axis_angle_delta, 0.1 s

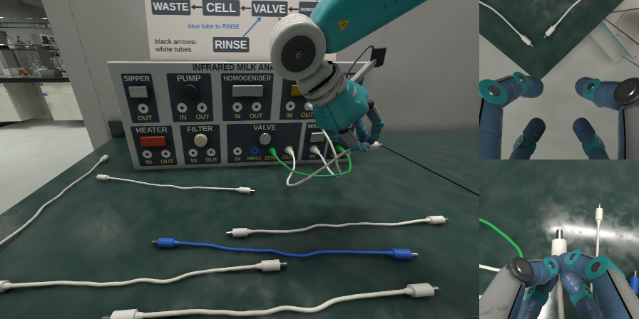R 489 -260 150, 10 -72 -68, -77 38 -51, 1, tips 0 -4 122, 6 0 123, 0 10 122, -10 0 122. L 330 299 336, 0 0 -100, 0 -100 0, 40, tips 0 27 123, 27 0 123, 0 -27 123, -27 0 123. Base. Head -5 26. Camera 168 -7 276, 90 -7 -44, -8 -100 0

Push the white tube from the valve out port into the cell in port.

right position: 0.5 1.7 0.5; rotation: 0.00 0.03 1.00 2.0; gripper: 0.0; thumb: 0.0 2.0 -1.5; index: -2.9 0.0 -2.4; middle: 0.0 -2.7 -2.0; ring: 2.7 0.0 -2.0
left position: 0.1 0.0 0.0; gripper: 4.1; thumb: 0.0 0.0 0.0; index: 0.0 0.0 0.0; middle: 0.0 0.0 0.0; ring: 0.0 0.0 0.0
base: 0.0 0.0 0.0
head: -0.1 -0.1
